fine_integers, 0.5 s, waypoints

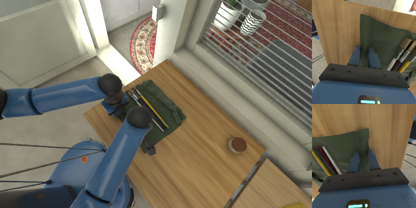R 391 -71 16, -1 0 -100, -100 0 1, 26. L 389 76 15, 0 0 -100, 100 0 0, 26. Base. Camera 293 -200 679, 35 27 -90, 76 -65 9
39146,-7140,1563,22192,-22179,-73,2637,38922,7617,1494,-22226,-22135,16,2646,0,0,0

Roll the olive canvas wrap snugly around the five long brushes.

39146,-7140,1163,22334,-22093,-3,2637,38922,7617,1094,-22248,-22147,2,2646,1,31,2
